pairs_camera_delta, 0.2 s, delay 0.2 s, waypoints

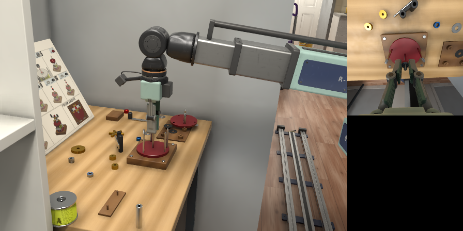R -56 29 942, -4 93 37, 24 -35 91, 15. Base. Camera 466, 4 -93 -36

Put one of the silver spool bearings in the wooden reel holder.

position x=-1 y=+6 z=+2 rotation rx=-0.1 ry=-0.6 rz=+0.3 grip=-5 | base forward=+0 left=-1 turn_left=+0.0
